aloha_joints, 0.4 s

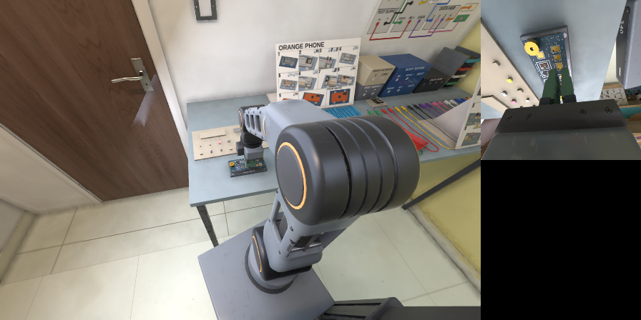R joints 16 -6 131 0 55 89, 347 -84 52, 0 0 -100, -97 26 0, 7. Torso joints 372. Base. Head -27 51. Camera 8 131 545, 56 -29 -77, -46 -89 0
[0.283, -0.112, 2.287, -0.001, 0.967, 1.553, 0.07, 0.372, 0.000, 0.000, 0.000, -0.478, 0.882]

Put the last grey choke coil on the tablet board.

[0.284, -0.094, 2.304, 0.000, 0.930, 1.552, 0.08, 0.372, 0.000, 0.000, 0.000, -0.476, 0.880]
